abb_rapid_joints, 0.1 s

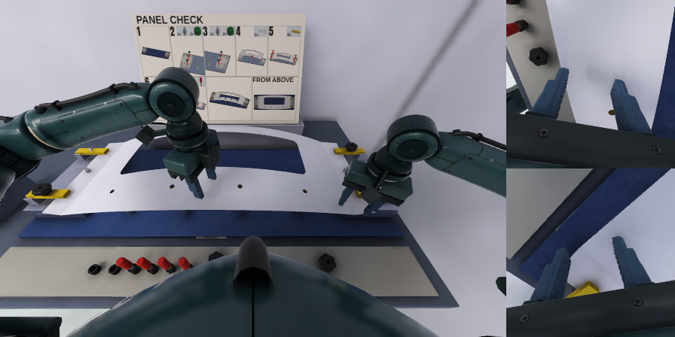R joints 63 67 -62 130 84 -98 90, 343 -259 120, 1 1 -100, 50 87 1, 49. L joints 86 38 -75 121 93 -102 -26, 363 113 182, 1 -1 -100, 94 -33 1, 49. Torso joints 360. Base. Head 0 46. Camera 110 0 494, 70 0 -72, 0 -100 0
T_ROB_R: MoveAbsJ [62.6,67.2,-61.8,130.4,83.6,-98.0,90.2], vmax, fine, tool0;
T_ROB_R: g_MoveTo 49.3;
T_ROB_L: MoveAbsJ [85.8,37.5,-75.2,120.8,93.1,-101.9,-26.2], vmax, fine, tool0;
T_ROB_L: g_MoveTo 49.3;
Set_torso [360.2];
Set_base [0.0,0.0,0.0];
Set_head [0.0,45.7];

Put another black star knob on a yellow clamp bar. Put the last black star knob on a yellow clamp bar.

T_ROB_R: MoveAbsJ [62.5,67.3,-62.5,130.4,83.0,-97.3,90.1], vmax, fine, tool0;
T_ROB_L: MoveAbsJ [89.0,28.1,-79.1,116.8,94.0,-99.3,-20.9], vmax, fine, tool0;
Set_torso [364.5];
Set_base [-0.2,0.1,0.0];
